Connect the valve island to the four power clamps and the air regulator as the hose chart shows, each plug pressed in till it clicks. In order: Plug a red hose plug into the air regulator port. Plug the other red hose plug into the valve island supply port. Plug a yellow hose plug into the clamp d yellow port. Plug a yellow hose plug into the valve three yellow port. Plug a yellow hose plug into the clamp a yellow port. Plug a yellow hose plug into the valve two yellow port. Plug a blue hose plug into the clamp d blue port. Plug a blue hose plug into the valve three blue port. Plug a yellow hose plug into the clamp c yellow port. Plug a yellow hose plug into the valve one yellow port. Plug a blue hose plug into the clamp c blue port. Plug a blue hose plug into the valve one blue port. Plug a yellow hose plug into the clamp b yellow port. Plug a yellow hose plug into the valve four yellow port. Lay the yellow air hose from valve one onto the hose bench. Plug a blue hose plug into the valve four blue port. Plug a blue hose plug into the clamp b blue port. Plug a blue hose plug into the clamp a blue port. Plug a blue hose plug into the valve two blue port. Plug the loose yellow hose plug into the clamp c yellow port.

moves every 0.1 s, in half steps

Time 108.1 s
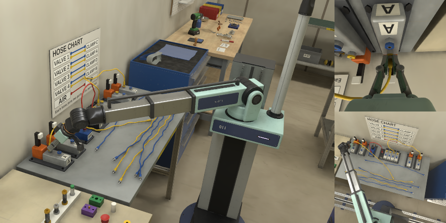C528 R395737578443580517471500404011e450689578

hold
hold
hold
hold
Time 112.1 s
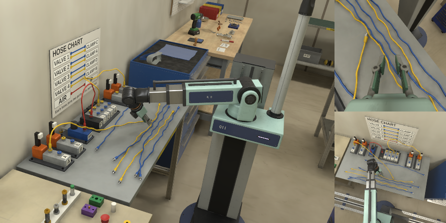C528 R497740664545580539565500424026e496691643

hold
R498500510500502498495
R499502524502504496500
R498506552504508494500
R499510578506514492500
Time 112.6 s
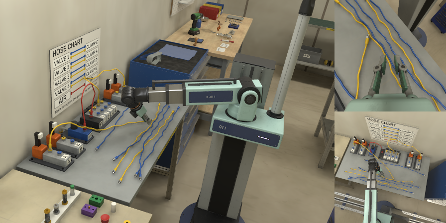C528 R497741668548579539564500423021e495692646

R499514596508516492500
R499518604510518490500
R501522604510518490500
R503530600508516490500
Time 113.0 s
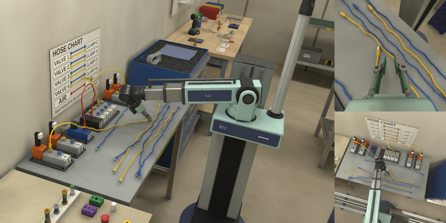C528 R497743684556574537556500417021e490696660

R507540586506514492500
R508546568504510494500
R507544542
R505540522502502498500
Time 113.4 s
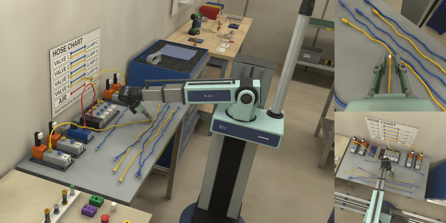C528 R498750697561571535550500413021e487704672

R502528508
hold
R500508500
hold
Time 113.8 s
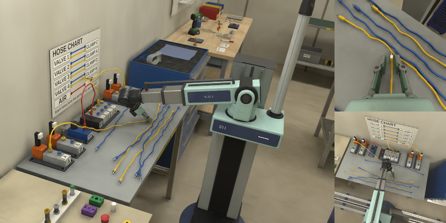C528 R498754698561571535550500413021e487707673

hold
hold
hold
hold
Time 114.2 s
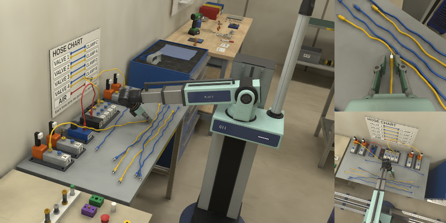C528 R498754698561571535550500413021e487707673

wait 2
R500500498500504500500
R498500494500506500500
R498500494500508500500
R496500494500506500500
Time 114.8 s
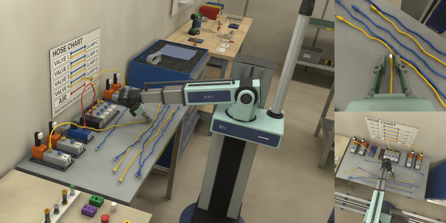C528 R498754697562571534547500412021e486707673

R498500496
hold
hold
hold
R500500500500500500479
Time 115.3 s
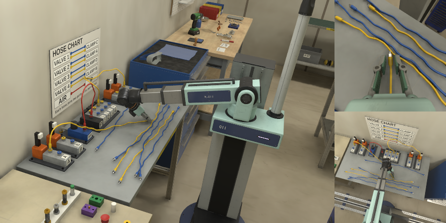C528 R498754696563571533546500411021e486707673

hold
hold
hold
hold
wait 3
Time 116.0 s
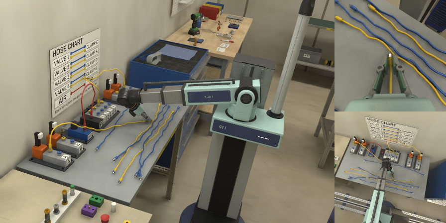C528 R498754696563571533546500411011e486708673

R498492498500502502500
R496480494498502504500
R488450490494504512500
R482418487489506520500
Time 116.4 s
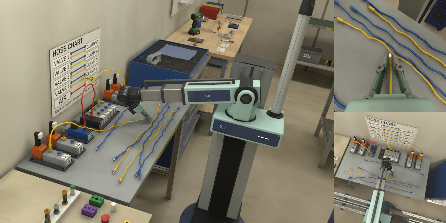C528 R497749695560574531545500411011e486704673

R474382487485510531500
R470358489483512537500
R466346495483514541500
R462342499483516541500
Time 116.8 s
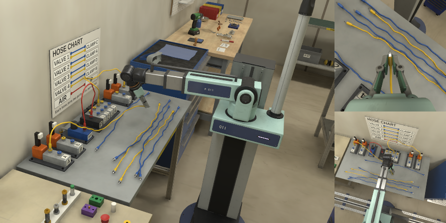C528 R491726694545587519538501408011e489680676

R456342503483520541500
R448344506483522543500
R438348506486524547500
R428354504486526551500
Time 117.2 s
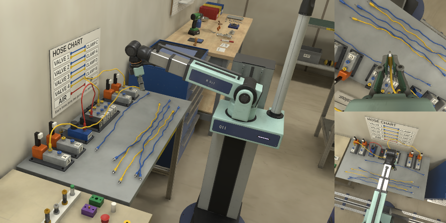C528 R483701695523597507526500404011e493653683

R412364501488528552500
R400376497490532552500
R388392496494532552500
R384406494496532554500
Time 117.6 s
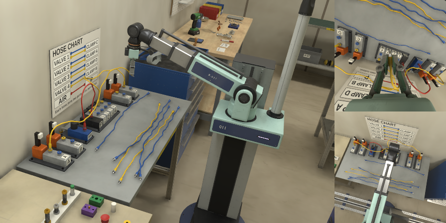C528 R466680694495600500509501400011e492633687

R382426492498530556500
R382442490498530556500
R382458490500528556500
R380474490504528558500
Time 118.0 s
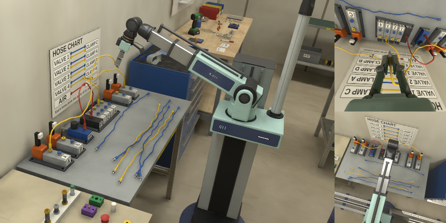C528 R447671693465593503492500400011e490626685

R382496490506526558500
R390524488508526558500
R421566483510524552500
R459608477509520544500
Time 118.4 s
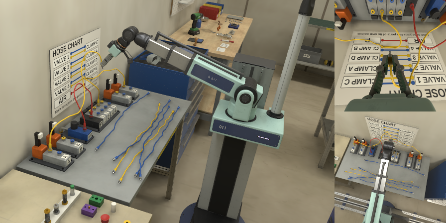C528 R430676691440578514477500403011e488635678

R503636474509514532500
R535650475507510522500
R549656478
R545660482502504508500
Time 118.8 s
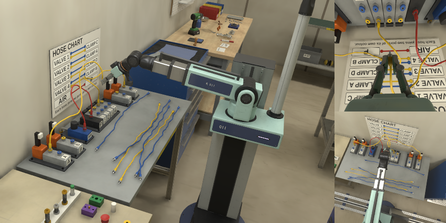C528 R435700687431569521472500404011e497660671

R522660491
R494654500
R462632511
R439604518
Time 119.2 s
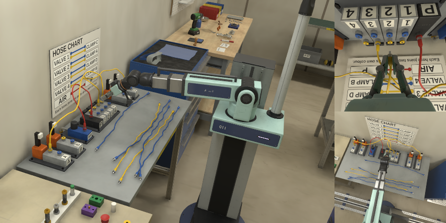C528 R433725687430568521471500404011e499682670

R435572520
R441546518
R460524513
R476510507
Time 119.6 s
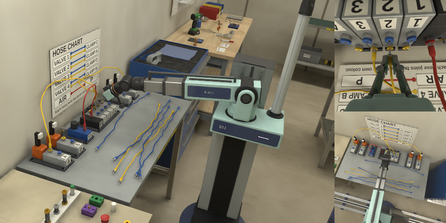C528 R424733690430569521471500404011e488690673

hold
R496500500
hold
hold
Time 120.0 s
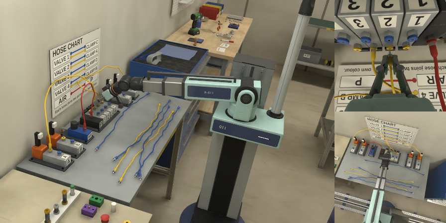C528 R423733690430569521471500404011e487690673

hold
hold
hold
hold
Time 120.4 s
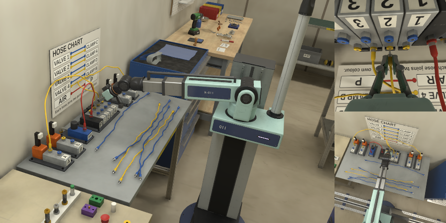C528 R423733690430569521471500404011e487690673

hold
R500502502
R500504502
R500508502
R500514500
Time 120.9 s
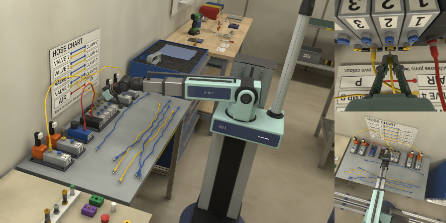C528 R423733690430569521471500404011e487691673

R500516500
R500518500
R502516502
R500514502498500498500
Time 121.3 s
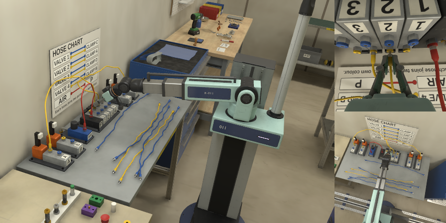C528 R423735690430568521471500404011e487693673

hold
hold
R500510500500500496500
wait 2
R500512502
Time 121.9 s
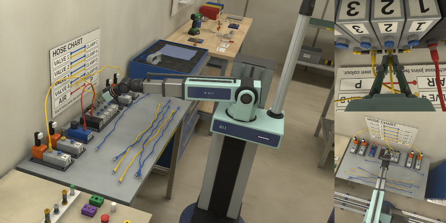C528 R423735690430568521471500404011e487693673

R500516502
R500522502500500494500
R500528502
R500530502
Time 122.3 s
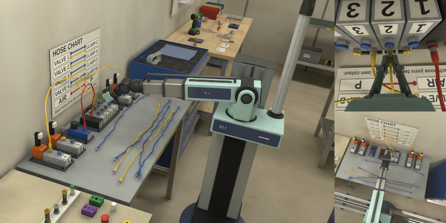C528 R423737690430568521472500404011e487694673

R498530502498502492500
hold
hold
hold
R500516500498500494500
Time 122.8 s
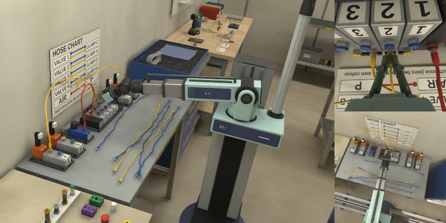C528 R423737690430568521471500404011e487694673

R500508500500500496500
R500502500500500498500
R500498500
hold
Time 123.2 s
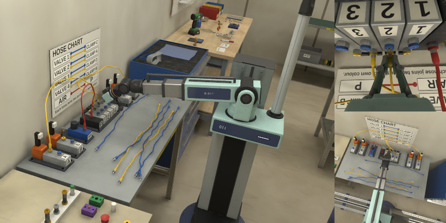C528 R423737690430569521471500404011e487694673

hold
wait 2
R500498500500500500515
hold
hold
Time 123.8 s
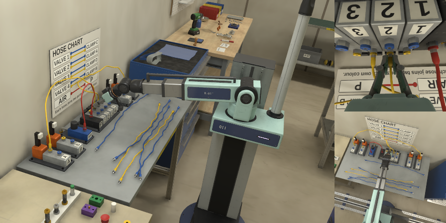C528 R423736690430569521471500404017e487693673

hold
hold
hold
R502498500
R504490500
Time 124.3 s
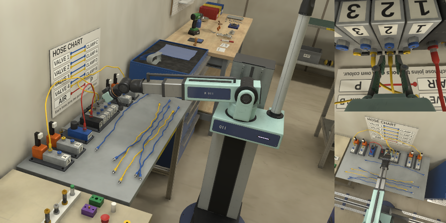C528 R423736690431569521471500404026e487693673

R514470498500498498500
R528440493498496494500
R544408493498490488500
R560382494495482478500
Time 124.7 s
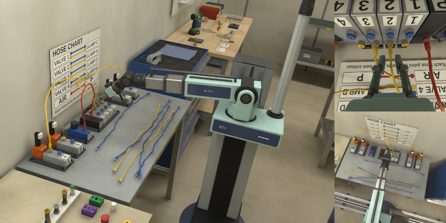C528 R428726689433572518474500403026e490685673

R576372499493472468500
R590376505493466460500
R603388515495462456500
R611404524496462454500
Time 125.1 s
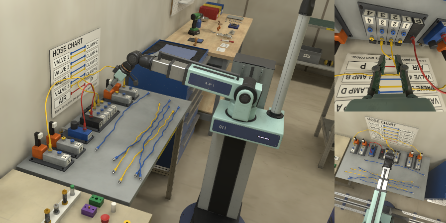C528 R443706690448585504493501400026e496662680

R617420536498462452500
R620434546500462452500
R618448556502462452500
R612458566506462452500
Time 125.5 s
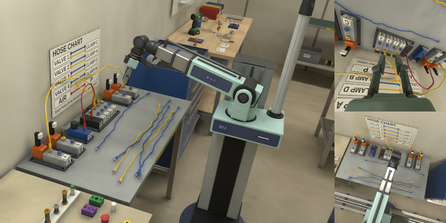C528 R463695698472596496515500401026e501647690

R603466575510462452500
R591472581512460452500
R577478589514462451500
R565484596516462453500
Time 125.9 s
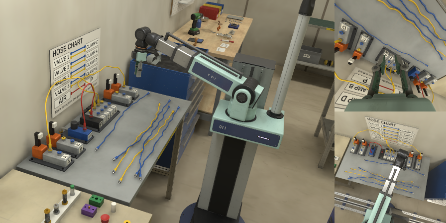C528 R478690711499600500536500407026e501640700

R553490598520462453500
R543496601523462455500
R535506603525462457500
R529514603527462459500
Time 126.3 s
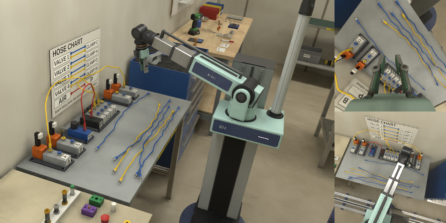C528 R485689728522597514556500417026e495640708

R527524599531462461500
R525534595533460463500
R523550589535460463500
R525564585537460465500
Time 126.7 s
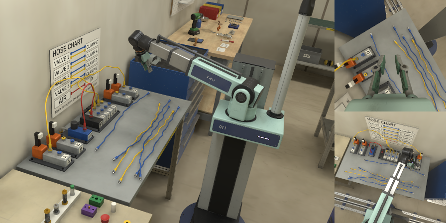C528 R489695743535586537573500431026e492648711

R527582577539462469500
R528602569541462471500
R530622557539462475500
R528638547535466479500
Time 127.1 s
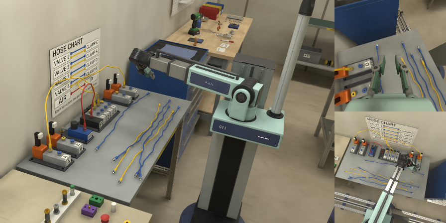C528 R494712754538569562585500448026e494670708

R523642535529472483500
R517636523524478489500
R510616514516484493500
R506590506
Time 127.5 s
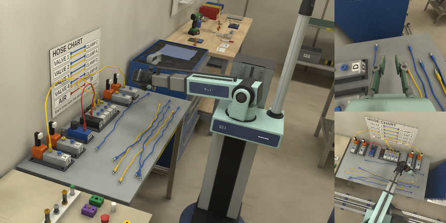C528 R497734758534558574591500458026e500694705

R504562502
R502538500
R500520500
hold
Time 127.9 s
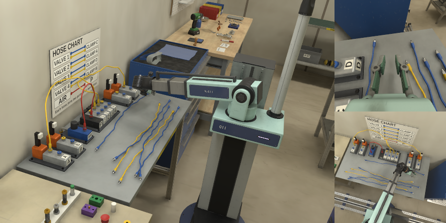C528 R498740758533557575591500459026e500702705

hold
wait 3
R508500502
R522502505500498500500
R549506514500496500500
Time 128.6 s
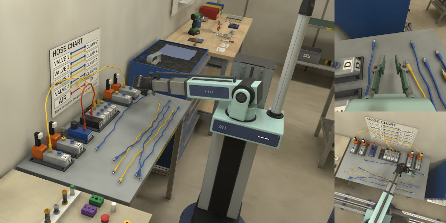C528 R499740758533557575591500460026e502702705

R575510522500494500500
R593514529500492500500
R599516531500492500500
R599524533500492500500
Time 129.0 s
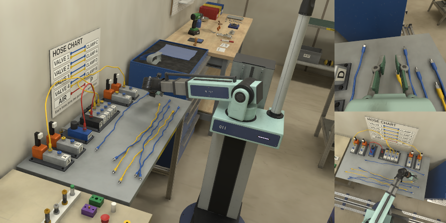C528 R512742763530558576593500463026e516703707

R593530533500492500500
R577540529
R561546526500494500500
R537546519
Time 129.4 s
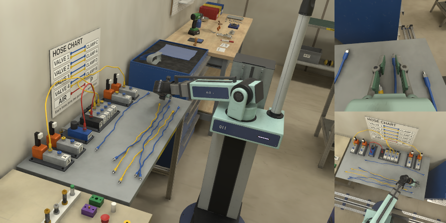C528 R526748768527558577594500467026e530708710

R520540511
R506526504
R502516502
hold
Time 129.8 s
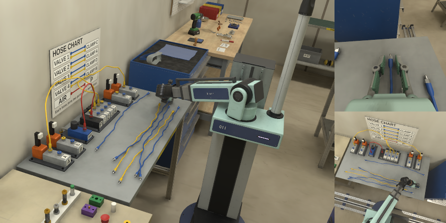C528 R529754769526557577595500468026e532712711

hold
hold
R500500500500500500474
hold
hold
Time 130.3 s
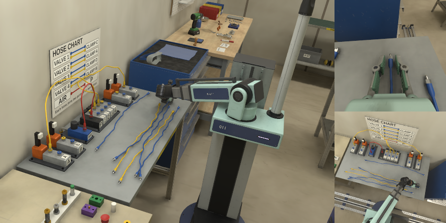C528 R529754769526558577595500468021e532713711

hold
hold
hold
hold
R500492500500502500500
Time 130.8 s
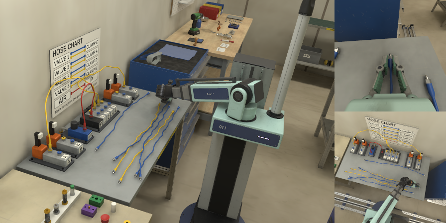C528 R529754769526558577595500468011e532713711

R500480500498502500500
R498450500492508502500
R496420498486514504500
R492386498478524509500
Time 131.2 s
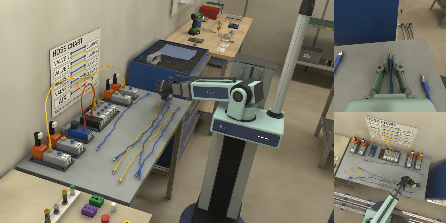C528 R528747769529561574593500464011e531706712

R488366498472532513500
R482362499467536519500
R478368499465540521500
R472380499465540523500
